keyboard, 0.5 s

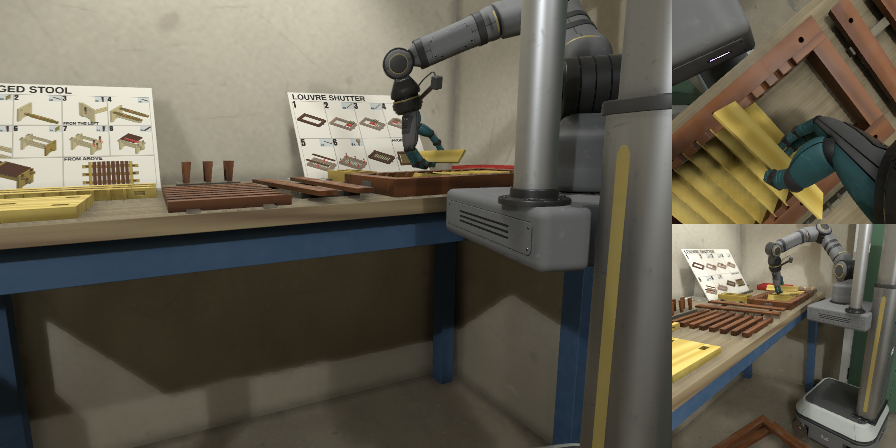R 223 19 1013, 74 58 33, -53 81 -23, 28, tips 13 19 105, 18 59 105, 4 60 105. Base. Camera 893, 0 17 99, 100 2 0

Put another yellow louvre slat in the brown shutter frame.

> a4 f6 s2 x15
